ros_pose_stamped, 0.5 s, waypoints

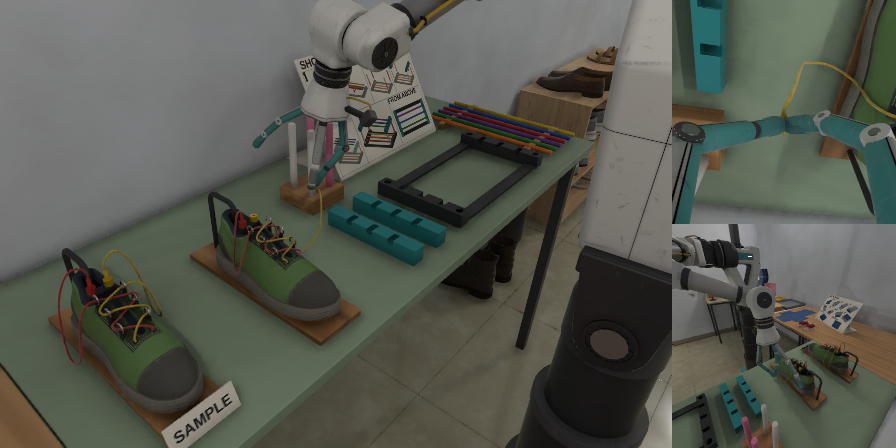R 551 -181 947, 20 2 -98, 42 90 10, 83, tips 0 -4 199, 4 3 198, -116 67 179. Camera -10 487 1419, 51 -67 -54, -80 -61 1
pose: {position: {x: 0.5513, y: -0.1807, z: 0.9475}, orientation: {x: 0.221, y: 0.970, z: 0.030, w: 0.098}}
gripper: {position: 0.0828}
thumb: {thumb_x: 0.0000, thumb_y: -0.0042, thumb_z: 0.1990}
index: {index_x: 0.0042, index_y: 0.0032, index_z: 0.1984}
middle: {middle_x: -0.1160, middle_y: 0.0669, middle_z: 0.1795}

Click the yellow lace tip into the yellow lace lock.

pose: {position: {x: 0.5466, y: -0.1871, z: 0.9972}, orientation: {x: 0.443, y: 0.892, z: 0.004, w: 0.084}}
gripper: {position: 0.0812}
thumb: {thumb_x: 0.0000, thumb_y: 0.0005, thumb_z: 0.1978}
index: {index_x: -0.0027, index_y: -0.0055, index_z: 0.1945}
middle: {middle_x: -0.1157, middle_y: 0.0666, middle_z: 0.1800}
